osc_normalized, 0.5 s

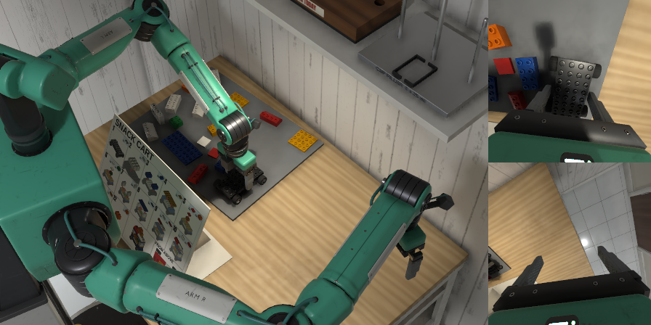R 655 -413 321, 0 0 -100, 0 -100 0, 110. L 521 124 46, 0 0 -100, 29 -96 0, 74. Base. Camera 116 -1002 1580, 22 59 -78, 90 -42 -6

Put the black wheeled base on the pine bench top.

[0.000, 0.000, 0.000, 0.000, 0.000, 0.000, -1.00, 0.002, 0.001, -0.011, 0.003, 0.004, 0.003, 0.38, 0.000, 0.000, 0.000]
